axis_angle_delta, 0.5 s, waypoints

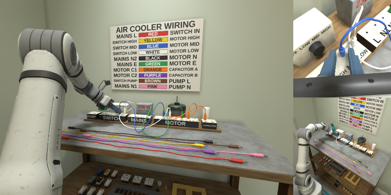R 684 126 65, 57 -51 -64, -66 -75 1, 22. Camera -55 -208 248, 97 22 -14, 22 -97 0

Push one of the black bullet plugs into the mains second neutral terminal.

position: -0.8 0.8 1.2; rotation: 0.94 0.15 0.31 0.1; gripper: 1.7
